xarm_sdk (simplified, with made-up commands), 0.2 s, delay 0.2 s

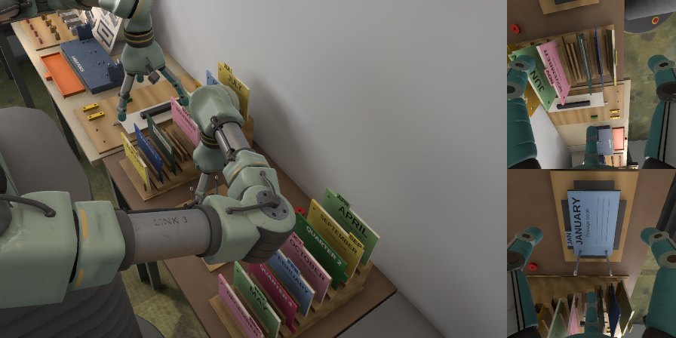R 467 -1 133, 1 1 -100, -86 51 0, 138, tips 0 -77 147, 66 39 146, -67 39 147. L 426 227 254, 0 0 -100, -94 -33 0, 142, tips 0 85 145, 73 -42 145, -73 -42 145. Base. Camera 137 -542 870, 43 53 -73, 81 -58 5
right.set_servo_cartesian([467.1, -1.3, 132.8, -179.7, 0.6, -120.7])
right.set_gripper_position(824)
right.move_thumb(0.0, -76.9, 146.5)
right.move_index(66.2, 38.8, 146.2)
right.move_middle(-66.6, 38.9, 146.6)
left.set_servo_cartesian([426.3, 227.4, 254.4, -179.8, 0.0, -70.5])
left.set_gripper_position(850)
left.move_thumb(0.0, 85.0, 144.8)
left.move_index(73.3, -42.3, 144.6)
left.move_middle(-73.2, -42.3, 144.7)
base.move(0.0, 0.0, 0.0)

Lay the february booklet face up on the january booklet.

right.set_servo_cartesian([468.2, -37.4, 175.4, -179.2, 1.3, -126.0])
right.set_gripper_position(609)
right.move_thumb(0.0, -62.0, 146.7)
right.move_index(47.2, 26.8, 146.3)
right.move_middle(-49.2, 28.2, 146.8)
left.set_servo_cartesian([426.3, 227.3, 254.5, -179.8, 0.0, -70.5])
left.move_thumb(0.0, 85.2, 144.8)
left.move_index(73.6, -42.5, 144.4)
left.move_middle(-73.5, -42.6, 144.6)
base.move(0.2, -0.1, 0.0)
